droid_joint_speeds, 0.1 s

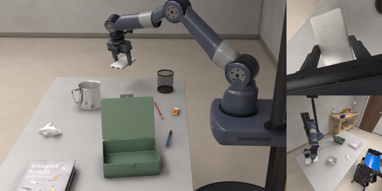R joints 27 59 44 -20 76 93, 581 -354 149, -13 -31 -94, -90 43 -2, 68. Torso joints 455. Camera 368 1576 887, 5 -90 -43, -100 -6 -1

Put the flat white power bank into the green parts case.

[-0.25, -0.60, 0.62, -0.01, -0.16, -0.29, 0.50, 0.000]
